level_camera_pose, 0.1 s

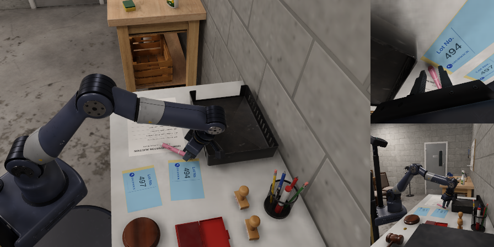R 26 845 664, -31 94 17, -50 -1 -86, 32. Camera 872, 1 72 69, 100 -1 0
R507711416469594517450499414032

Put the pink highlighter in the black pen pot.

R507714416470594517449499414032
